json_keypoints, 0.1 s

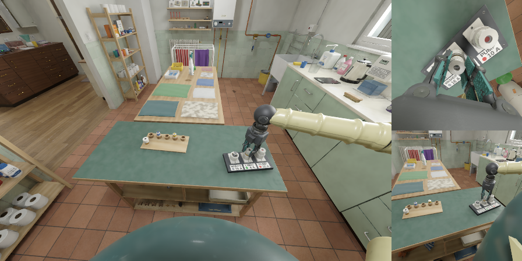R 593 -256 91, 0 0 -100, -78 -62 0, 31. Camera 133 4 643, 73 5 -68, 6 -100 0
{"arm": {"points": [593.4, -255.5, 210.9, 613.4, -239.8, 90.9, 573.5, -271.7, 90.9]}}

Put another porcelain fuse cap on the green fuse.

{"arm": {"points": [592.7, -255.3, 209.8, 615.9, -246.9, 89.7, 569.4, -263.9, 89.8]}}
